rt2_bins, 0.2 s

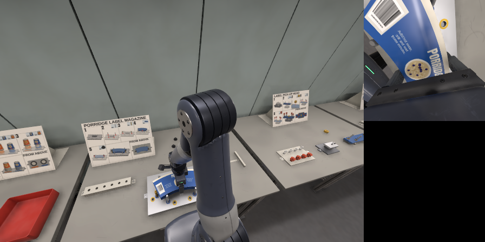R 330 70 940, -1 -1 -100, 100 0 -1, 97. Base. Head -14 39. Camera 24 133 1623, 75 -19 -63, -25 -97 0

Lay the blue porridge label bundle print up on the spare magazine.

0 128 128 127 128 128 128 53 128 128 128 128 128
